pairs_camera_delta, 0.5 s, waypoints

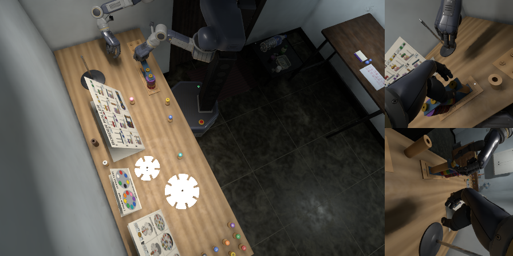R -495 -457 1457, -33 71 62, 89 46 -5, 32, tips 15 23 124, 24 70 125, 6 71 126, -10 40 66, -22 39 60. L -308 -436 1460, -13 34 93, 94 -25 22, 31, tips 15 -24 124, 24 -70 125, 6 -70 126, -10 -40 66, -22 -39 59. Base. Camera 1393, 13 -35 -93

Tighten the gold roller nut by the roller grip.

R: position x=+0 y=+0 z=+0 grip=+1 thumb thumb_x=+0 thumb_y=+0 thumb_z=+0 middle middle_x=+0 middle_y=+0 middle_z=+0 little little_x=+0 little_y=+0 little_z=+0 | L: position x=+6 y=+40 z=-80 rotation rx=+0.0 ry=+0.0 rz=+0.1 grip=+1 thumb thumb_x=+0 thumb_y=+0 thumb_z=+0 index index_x=+0 index_y=+0 index_z=+0 middle middle_x=+0 middle_y=+0 middle_z=+0 ring ring_x=+0 ring_y=+0 ring_z=+0 little little_x=+1 little_y=+0 little_z=+0 | base forward=+0 left=+0 turn_left=+0.0
